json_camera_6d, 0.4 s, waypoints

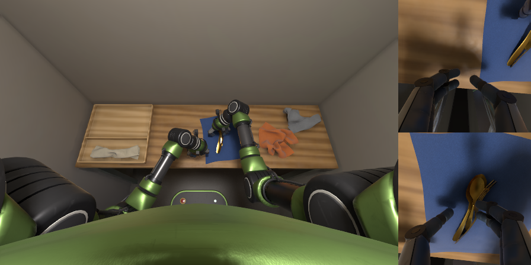R 110 4 967, 0 40 91, 96 -25 10, 40, tips 0 -29 146, 12 28 146, -12 28 147. L -7 110 893, 0 41 91, 100 0 0, 18, tips 0 18 146, 12 -17 147, -12 -17 146. Base. Head 0 66. Camera 918, 0 -41 -91
{"right": {"position": [0.110, 0.004, 0.967], "rotation": [-0.268, -0.881, 0.390, 0.963, -0.247, 0.104], "gripper": 0.040, "thumb": [0.000, -0.029, 0.146], "index": [0.012, 0.028, 0.146], "middle": [-0.012, 0.028, 0.147]}, "left": {"position": [-0.007, 0.110, 0.893], "rotation": [-0.004, -0.913, 0.408, 1.000, -0.004, 0.001], "gripper": 0.018, "thumb": [0.000, 0.018, 0.146], "index": [0.012, -0.017, 0.147], "middle": [-0.012, -0.017, 0.146]}, "base": [0.000, 0.000, 0.000], "head": [0.001, 1.150]}

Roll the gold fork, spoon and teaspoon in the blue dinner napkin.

{"right": {"position": [0.109, 0.002, 0.966], "rotation": [-0.281, -0.877, 0.389, 0.960, -0.259, 0.110], "gripper": 0.040, "thumb": [0.000, -0.028, 0.144], "index": [0.012, 0.028, 0.147], "middle": [-0.012, 0.029, 0.146]}, "left": {"position": [-0.007, 0.110, 0.892], "rotation": [-0.004, -0.913, 0.408, 1.000, -0.004, 0.001], "gripper": 0.017, "thumb": [0.000, 0.018, 0.146], "index": [0.012, -0.017, 0.147], "middle": [-0.012, -0.017, 0.147]}, "base": [0.000, 0.000, 0.000], "head": [0.002, 1.149]}
